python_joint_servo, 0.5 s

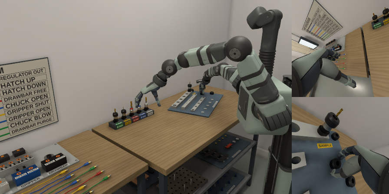R joints 120 78 -26 33 4 -26 -3, 212 -869 891, -1 0 -100, 17 -99 -1, 44, tips 12 11 105, 20 67 105, 5 68 105, -9 34 55. L joints 153 1 31 91 32 -25 0, 570 71 1155, 0 0 -100, -100 0 0, 81, tips 13 10 103, 18 -89 104, 3 -89 105, -11 -90 102. Torso joints 743. Base. Camera 464 1109 1579, 10 -93 -35, -99 -10 -3
right.servo_j([2.102, 1.355, -0.456, 0.582, 0.075, -0.451, -0.057])
right.gripper.move(0.044)
right.move_thumb(0.012, 0.011, 0.105)
right.move_index(0.020, 0.067, 0.105)
right.move_middle(0.005, 0.068, 0.105)
right.move_ring(-0.009, 0.034, 0.055)
left.servo_j([2.673, 0.016, 0.549, 1.588, 0.551, -0.442, -0.005])
left.gripper.move(0.081)
left.move_thumb(0.013, 0.010, 0.103)
left.move_index(0.018, -0.089, 0.104)
left.move_middle(0.003, -0.089, 0.105)
left.move_ring(-0.011, -0.090, 0.102)
torso.move(0.743)
base.move(0.000, 0.000, 0.000)

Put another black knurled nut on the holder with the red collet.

right.servo_j([1.940, 1.366, -0.328, 0.544, 0.045, -0.454, -0.025])
right.gripper.move(0.037)
right.move_thumb(0.012, 0.015, 0.105)
right.move_index(0.020, 0.063, 0.105)
right.move_middle(0.005, 0.064, 0.105)
base.move(0.000, 0.000, -0.001)
